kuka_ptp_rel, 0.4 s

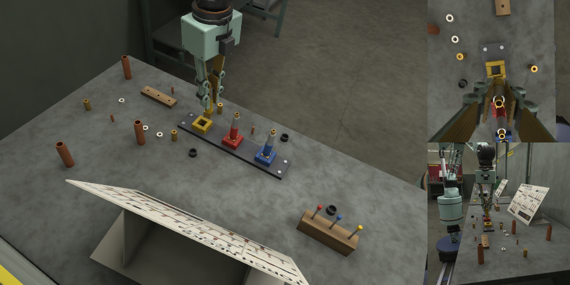R joints 81 48 70 0 64 38, 172 -933 140, -1 2 -100, -87 49 2, 21. Torso joints 50. Base. Camera 789 -774 699, -63 -14 -76, -28 96 6

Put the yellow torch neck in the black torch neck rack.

PTP_REL {A1 0.17, A2 2.15, A3 -1.95, A4 0.25, A5 0.00, A6 1.64}
GRIP(1.2)
